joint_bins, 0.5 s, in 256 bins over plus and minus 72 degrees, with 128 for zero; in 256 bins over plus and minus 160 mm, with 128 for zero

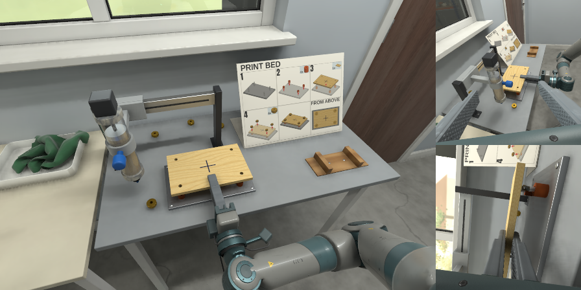R joints 28 31 -87 133 -61 -92 -11, 506 -95 59, 100 1 0, 0 1 -100, 11. L joints 23 66 29 129 -55 82 -10, 402 311 391, 37 -82 -44, -91 -41 0, 110. Torso joints 604. Base. Head -14 44. Camera 133 -18 573, 70 -17 -70, -24 -97 0

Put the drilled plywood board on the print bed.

127 128 128 126 127 129 130 1 128 128 128 128 128 128 128 219 128 128 128 128 128 128
